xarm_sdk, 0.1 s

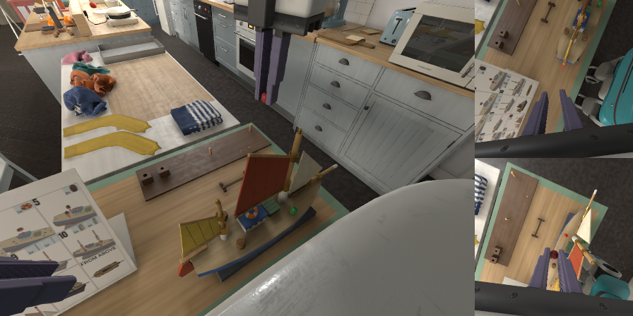R 407 -277 381, 1 -1 -100, -97 -24 -1, 17. L 293 114 319, 14 -24 -96, -86 -52 0, 24. Base. Head -32 47. Camera 138 -42 577, 58 -36 -73, -53 -85 0
right.set_servo_cartesian([407.3, -276.9, 380.5, -179.7, -0.8, -75.9])
right.set_gripper_position(110)
left.set_servo_cartesian([293.2, 113.5, 318.5, 179.8, -16.2, -58.9])
left.set_gripper_position(159)
base.move(0.0, 0.0, 0.0)
head.move(-31.9, 47.0)

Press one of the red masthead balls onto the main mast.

right.set_servo_cartesian([369.9, -280.5, 388.5, -180.7, -1.1, -67.9])
right.set_gripper_position(0)
left.set_servo_cartesian([293.4, 113.6, 318.6, 179.8, -16.2, -58.9])
head.move(-31.8, 47.0)
